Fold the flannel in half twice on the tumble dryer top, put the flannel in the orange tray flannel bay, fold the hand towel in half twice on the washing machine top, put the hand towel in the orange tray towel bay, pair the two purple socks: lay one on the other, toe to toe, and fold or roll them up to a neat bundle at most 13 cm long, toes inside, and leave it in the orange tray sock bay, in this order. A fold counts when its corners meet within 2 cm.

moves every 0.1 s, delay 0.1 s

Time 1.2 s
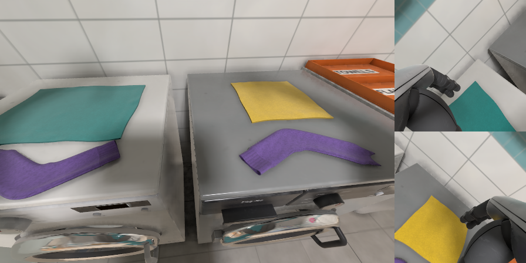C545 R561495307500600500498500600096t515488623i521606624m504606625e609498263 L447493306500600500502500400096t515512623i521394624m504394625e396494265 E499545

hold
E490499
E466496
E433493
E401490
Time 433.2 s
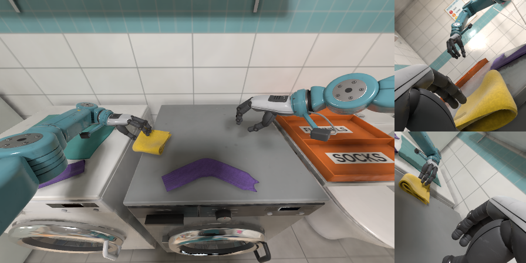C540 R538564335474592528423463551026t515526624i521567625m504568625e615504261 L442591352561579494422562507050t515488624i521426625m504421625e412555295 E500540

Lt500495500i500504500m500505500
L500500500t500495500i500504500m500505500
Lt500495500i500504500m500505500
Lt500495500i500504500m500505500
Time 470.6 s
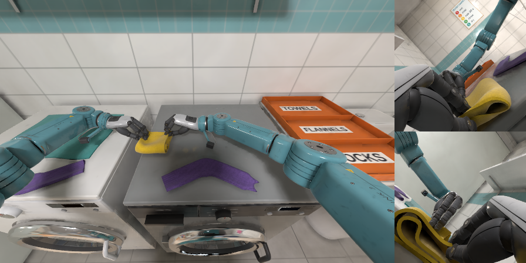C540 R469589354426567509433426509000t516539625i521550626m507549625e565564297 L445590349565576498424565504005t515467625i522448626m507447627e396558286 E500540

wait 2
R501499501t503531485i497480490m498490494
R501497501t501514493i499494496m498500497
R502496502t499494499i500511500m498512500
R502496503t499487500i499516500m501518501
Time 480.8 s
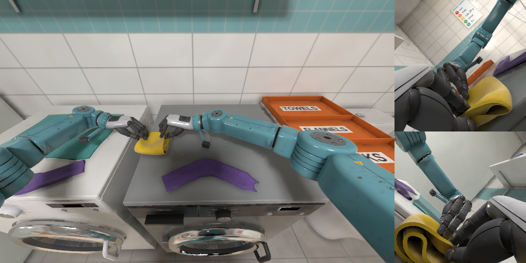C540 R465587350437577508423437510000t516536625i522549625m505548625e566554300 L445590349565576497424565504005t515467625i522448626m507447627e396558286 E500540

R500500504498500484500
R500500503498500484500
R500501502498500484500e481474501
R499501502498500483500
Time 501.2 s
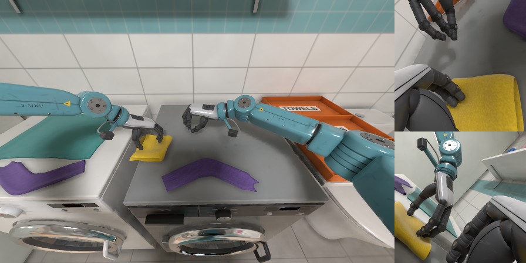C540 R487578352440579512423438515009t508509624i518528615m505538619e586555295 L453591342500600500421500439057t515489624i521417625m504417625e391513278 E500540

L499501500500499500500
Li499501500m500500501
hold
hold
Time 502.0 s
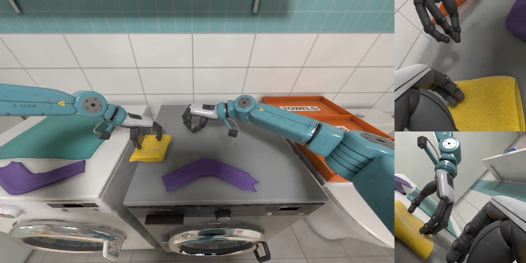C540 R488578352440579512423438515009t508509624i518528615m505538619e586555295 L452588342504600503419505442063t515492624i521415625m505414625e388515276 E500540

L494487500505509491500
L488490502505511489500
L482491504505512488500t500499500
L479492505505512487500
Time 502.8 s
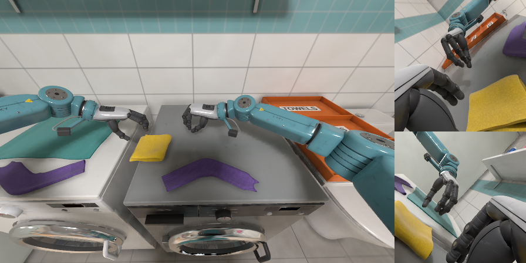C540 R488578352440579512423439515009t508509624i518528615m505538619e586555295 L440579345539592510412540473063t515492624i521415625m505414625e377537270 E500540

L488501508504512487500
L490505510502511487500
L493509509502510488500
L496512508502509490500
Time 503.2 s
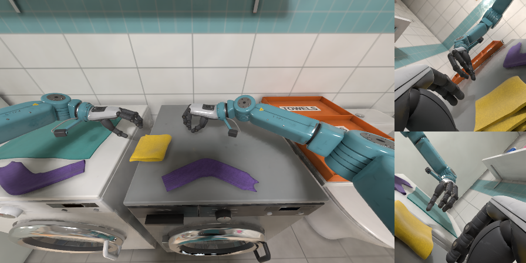C540 R488578352440579512423439515009t508509624i518528615m505538619e586555295 L436581348557582507418557490063t515492624i521415625m505414625e383545277 E500540

L497511506501507492500
L499509504500504495500
L500505502500502497500
hold
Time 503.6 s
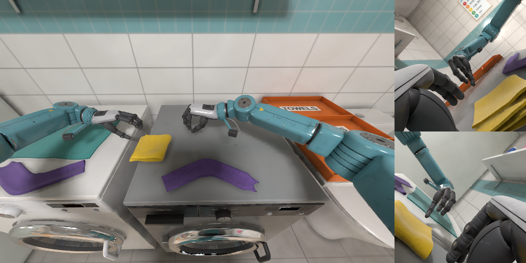C540 R488578352440579512423439515009t508509624i518528615m505538619e586555295 L435584350564577503423564496063t515492624i521415625m505414625e390550283 E500540

hold
hold
L501501500t500505500i500495500m500495500
L503502501t500511500i500489500m500489500
L506502501500501501500t500515500i500486500m500486500
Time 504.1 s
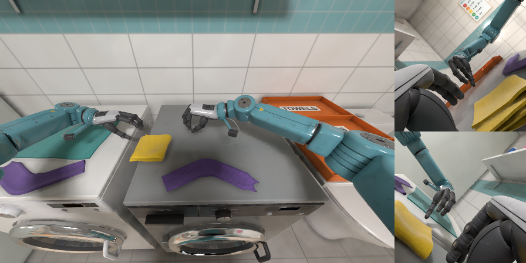C540 R488578352440579512423438515009t508509624i518528615m505538619e586555295 L436584350564577503424564496071t515496624i521410625m505409625e390550283 E500540

L509503500
L511504500500501500500i500495500
L511505500500501500500
L511506501500502500500
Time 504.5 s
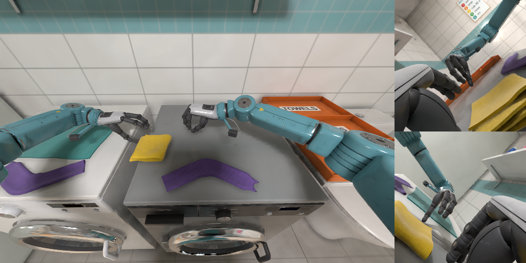C540 R487578352440579512423438515009t508509624i518528615m505538619e586555295 L440586350564577502423564498093t515507624i521399625m504400625e392551284 E500540

L511507501
L510508500500501500500
L508510500
L507511499
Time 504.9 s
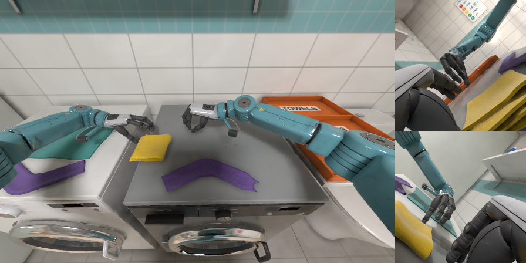C540 R487578352440579512423438515009t508509624i518528615m505538619e586555295 L444590350564577501423564499093t515508624i521399625m504399625e394553285 E500540

L507511499
L508509499
L510507500
L512504500
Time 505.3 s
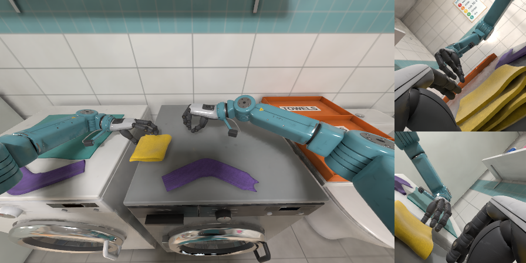C540 R488578352440579512423438515009t508509624i518528615m505538619e586555295 L448594350564577501423564499093t515508624i521399625m504399625e395555286 E500540

L512501499
L509495499
L506490500
L503487500
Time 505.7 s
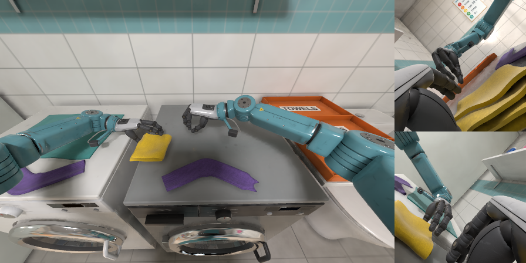C540 R488578352440579512423438515009t508509624i518528615m505538619e586555295 L452592350564577501423564499093t515508624i521399625m504399625e394554286 E500540

L501486500
L501486500
L502488500
L502489500
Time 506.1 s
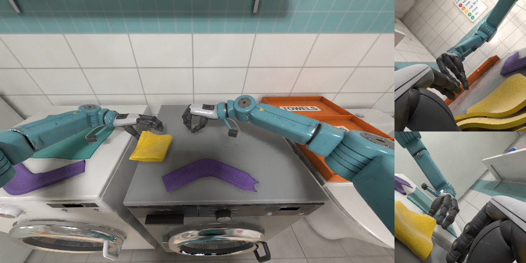C540 R488578352440579512423438515009t508509624i518528615m505538619e586555295 L453586350564577501423564499093t515508624i521399625m504399625e393551285 E500540

L502491500
L503494500
L503496500
hold
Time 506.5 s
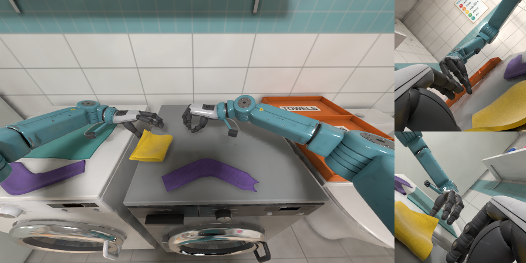C540 R487578352440579512423438515009t508509624i518528615m505538619e586555295 L454583350564577501423564499093t515508624i521399625m504399625e392550285 E500540

hold
hold
R497500498500500499500t506513500i501509505m499511506
R494500496t507518501i503522511m499512507 L499501500
R489500494499500498500t506517500 L498502500
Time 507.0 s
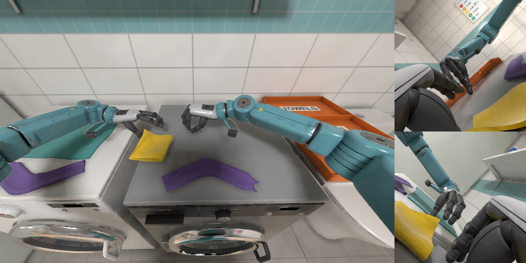C540 R486578351440579512422439515008t512518624i519536619m504546623e586554295 L454583350564577501423564499093t515508624i521399625m504399625e392550285 E500540

R486500493499499496500t503513500 L498503500
R483500491499499495500t501511500 L498503499
R481501489499499495500 L498504499
R480502490499500495500t500507500 L498504499
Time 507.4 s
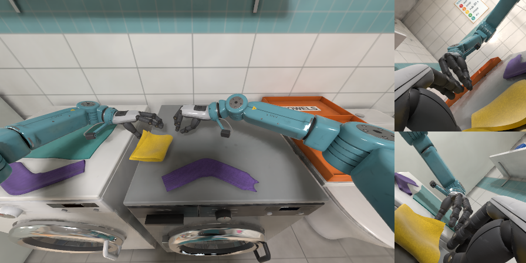C540 R480578347445583510418444515002t515533625i521550625m504550626e582549297 L453585350564577501423564499093t515508624i521399625m504399625e392550285 E500540

R480502491499500495500t500507500 L498505500
R480502491499499495500t500506500 L498505500
R480503490499499495500t500506500 L499504500
R480504490499499495500t500502499 L499504500
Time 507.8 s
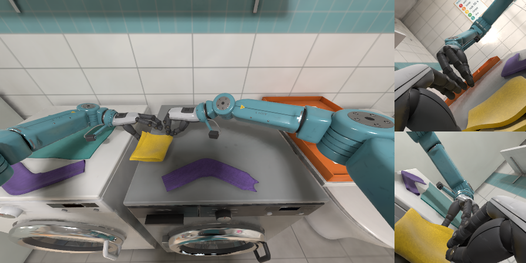C540 R471580343452587508414451515000t515539625i521551626m504550626e575543299 L452587350564577501423564499093t515508624i521399625m504399625e392551285 E500540

R481506491500499495500t501509497i499494498m500497499 L498505500
R481508492500500495500t502516493i499489495m500495497 L498506500
R481510492499500495500t504530485i498479489m501490494 L499506501
R482509493499499495500t504531484i497479488m501491494 L499505500
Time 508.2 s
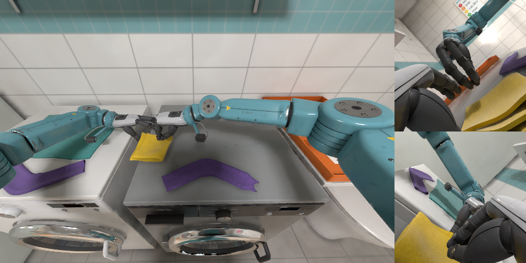C540 R463583339458591507411458515000t515543623i522549625m504547624e567538301 L451589350564577501423564499093t515508624i521399625m504399625e393552285 E500540

R485508494499499496500 L499504500
R489507496500500497500 L499503500
R493505497500500498500i497480490 L500502500
R497502499 L500501500
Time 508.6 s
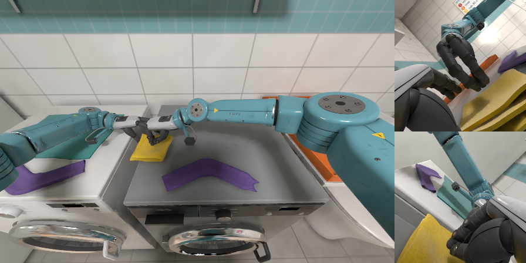C540 R458586337463593506409462515000t514546622i522549625m504547624e561537301 L451590350564577501423564499093t515508624i521399625m504399625e393553285 E500540

R499501500
Ri497479489
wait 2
R500501502 L500503500
R500503504500500499500 L500506501500500499500
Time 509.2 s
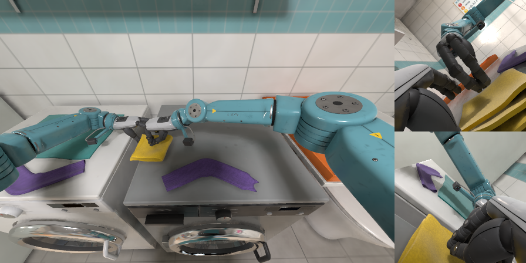C540 R458586338463593506409462515000t514546622i522549625m504547624e560537301 L451590350564577501423564499093t515508624i521399625m504399625e393553285 E500540

R500504504 L500508501
R500504503 L501507500
R500502502 L500504500
hold
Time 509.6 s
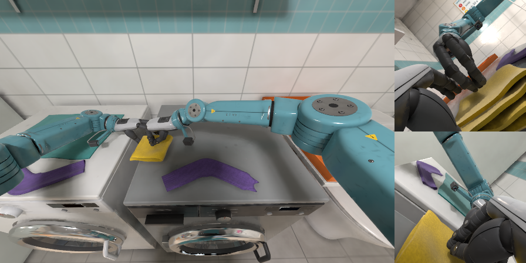C540 R458588339464593506408463515000t514546622i522549625m504547624e559539301 L451593350565576501424565499093t515508624i521399625m504399625e395555286 E500540

hold
hold
R500501500
R500502500
R500503500
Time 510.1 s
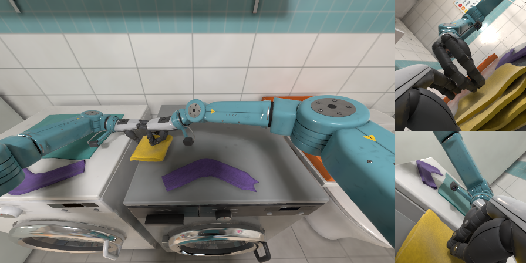C540 R458588339463593506408463515000t514546622i522549625m504547624e559539301 L451593350564576501424564499093t515508624i521399625m504399625e395555286 E500540

R499503500
R499503500
R500503500
R501504500
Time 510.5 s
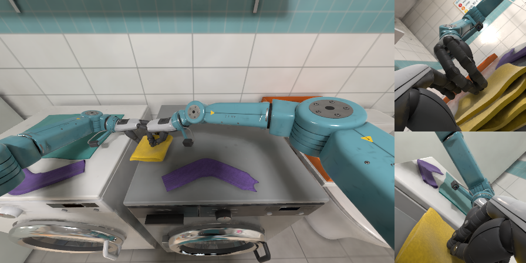C540 R458589339463593506408463515000t514546622i522549625m504547624e559540301 L451593350564576501424564499093t515508624i521399625m504399625e395555286 E500540

R500504500
R500503500i497477488m502490495
R500502500
R500503500
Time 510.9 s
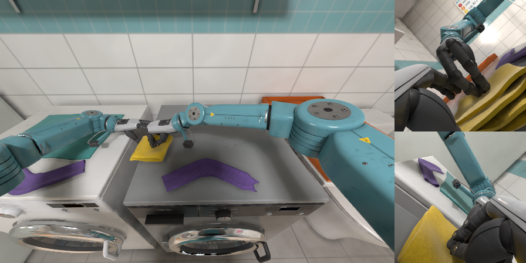C540 R458591339463593506408463515000t513546622i521549625m503546624e559541301 L451593350564576501424564499093t515508624i521399625m504399625e395555286 E500540

R500503500
R500503500
hold
hold
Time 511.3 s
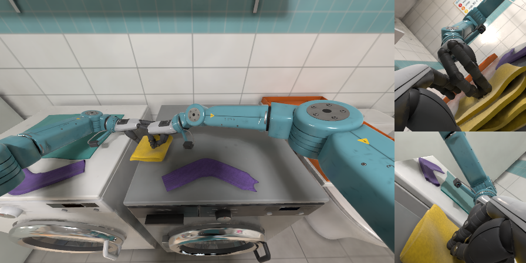C540 R458592339463593506408463515000t513546622i521548625m503546624e559541301 L451593350564576501424564499093t515508624i521399625m504399625e395555286 E500540

hold
L501498500
L501495499
L502491499e496491499
L502488499501500500500
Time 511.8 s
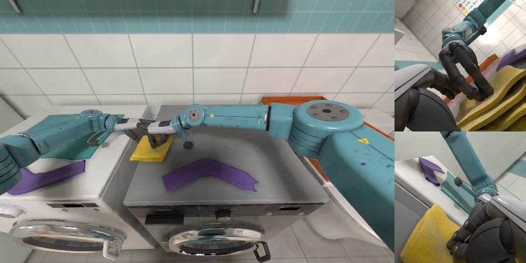C540 R458592339463593506408463515000t513546622i521548625m503546624e559541301 L452591350564577501424564499093t515508624i521399625m504399625e394553285 E500540

L502487500
L501486500
L502486500
L504487500
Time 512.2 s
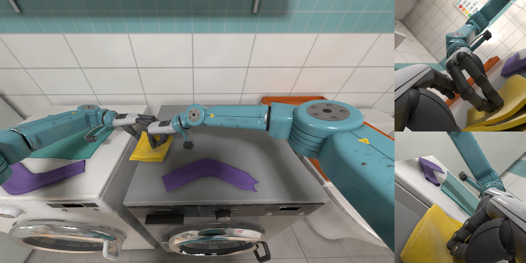C540 R458592339463593506408463515000t513546622i521548625m503546624e559541301 L452585350564577502423564500093t515508624i521399625m504399625e392550285 E500540

L504490500
L503493500
hold
hold
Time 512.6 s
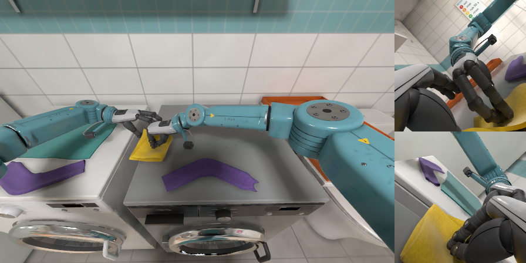C540 R458592339463593506408463515000t513546622i521548625m503546624e559541301 L454582349564576501424564500093t515508624i521399625m504399625e392548285 E500540

L500500500
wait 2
L498502501498501502500t500494500i500506500m500506500
L496505501496503505500t500489500i500511500m500511500
L495507501493505509500t500488500i500511500m500512500
L495509502491506512500t500489500i500511500m500512500
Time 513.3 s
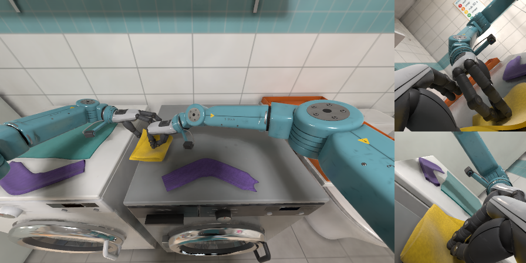C540 R458592339463593506408463515000t513546622i521548625m503546624e559541301 L452584349561579497421561499078t515500625i521408626m505407625e395547287 E500540

L498508502490505513500t500489500i500511500m500512500
L500506502491504514500t500499500i501500500m499500500
L502503501493503516500t500491500i500505500m500502500
L504502501494503517500t500499500i500502500m500502500
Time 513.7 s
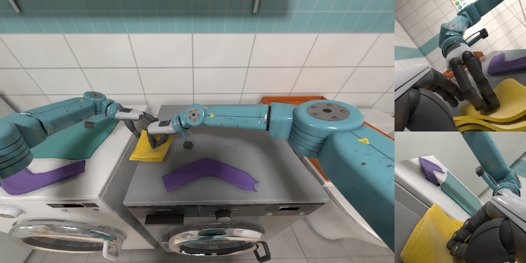C540 R458592339464593506408463515000t513546622i521548625m503546624e559541301 L451587350543588482410544498060t515491625i521416626m504416625e404544293 E500540

L506502501494502517500t500497500m500505500
L507502501494502516500t500497500i500504500m500505500
L507502501496502513500t500490499i500506499
L505501501497501509500t501477496i500515498m500506499
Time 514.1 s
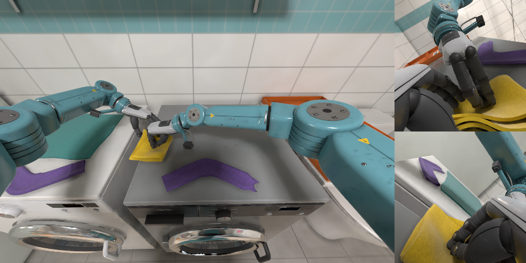C540 R458592339463593506408463515000t513546622i521548625m503546624e559541301 L453588349521594473402521499051t515487625i521421626m504421625e413540297 E500540

L503500501t500499500i500501500m500501500
hold
L500500500500500501500i500493501
hold
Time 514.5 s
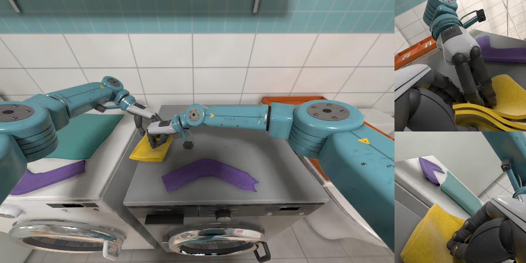C540 R458592339463593506408463515000t513546622i521548625m503546624e559541301 L453588350515594471401516499043t515481624i521424625m504423625e415540298 E500540

L500500500500500500500
hold
Lt500496500i500503500m500503500
L499501500t500494500i500505500m500505500
L498502500500501499500t500494500i500505500m500505500
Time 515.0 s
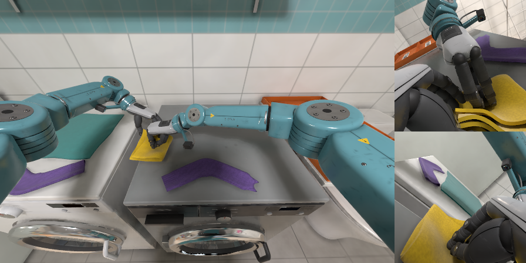C540 R458592339463593506408463515000t513546622i521548625m503546624e559541301 L453588350515594471401515499043t515482625i521424625m504424625e415540298 E500540

L497502500t500495500i500505500m500505500
L497502500t500495500i500505500m500505500
Lt500495500i500505500m500505500
Lt500495500i500505500m500505500
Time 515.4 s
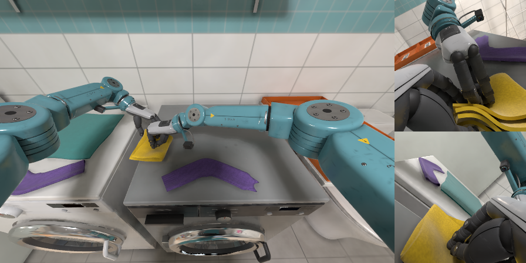C540 R458592339463593506408463515000t513546622i521548625m503546624e559541301 L452589350516594471401516499031t515476625i521431625m504430625e416540298 E500540

Lt500495500i500505500m500505500
Lt500495500i500505500m500505500
Lt500495500i500505500m500505500
Lt500495500i500506500m500506500
